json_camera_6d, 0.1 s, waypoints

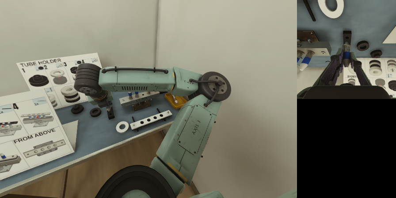R -218 23 512, -20 32 93, -92 27 -29, 18. Base. Head -16 43. Camera 492, 0 -73 -68
{"arm": {"position": [-0.218, 0.023, 0.512], "rotation": [0.348, 0.906, -0.239, -0.916, 0.274, -0.295], "gripper": 0.018}, "base": [0.000, 0.000, 0.000], "head": [-0.281, 0.749]}

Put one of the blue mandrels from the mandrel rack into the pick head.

{"arm": {"position": [-0.188, 0.001, 0.492], "rotation": [0.334, 0.911, -0.244, -0.921, 0.259, -0.291], "gripper": 0.000}, "base": [-0.001, 0.000, 0.000], "head": [-0.270, 0.740]}
